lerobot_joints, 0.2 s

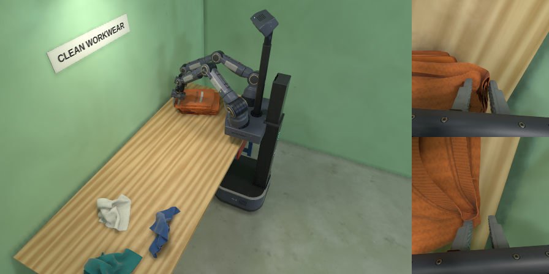R joints -3 73 -4 45 -14 47 -104, 720 -150 881, 28 10 -95, 89 34 30, 26. L joints -34 75 -34 63 5 41 130, 642 38 883, 27 10 -96, 89 35 29, 26. Torso joints 581. Base. Camera -362 1581 2184, 31 -66 -68, -91 -42 -1
{"right_j1.pos": -2.9, "right_j2.pos": 72.7, "right_j3.pos": -4.3, "right_j4.pos": 45.4, "right_j5.pos": -13.6, "right_j6.pos": 46.8, "right_j7.pos": -103.7, "right_grip.pos": 23, "left_j1.pos": -33.7, "left_j2.pos": 74.9, "left_j3.pos": -34.2, "left_j4.pos": 62.9, "left_j5.pos": 5.0, "left_j6.pos": 40.7, "left_j7.pos": 129.7, "left_grip.pos": 24, "t1.pos": 581.0, "forward.pos": 0.0, "left.pos": 0.0, "turn_left.pos": 0.0}

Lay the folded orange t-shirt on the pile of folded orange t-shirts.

{"right_j1.pos": -3.1, "right_j2.pos": 70.4, "right_j3.pos": -3.7, "right_j4.pos": 48.0, "right_j5.pos": -13.5, "right_j6.pos": 44.2, "right_j7.pos": -103.7, "right_grip.pos": 23, "left_j1.pos": -35.7, "left_j2.pos": 74.0, "left_j3.pos": -36.4, "left_j4.pos": 64.5, "left_j5.pos": 4.3, "left_j6.pos": 38.9, "left_j7.pos": 131.2, "left_grip.pos": 23, "t1.pos": 580.2, "forward.pos": 0.2, "left.pos": 0.0, "turn_left.pos": 0.0}
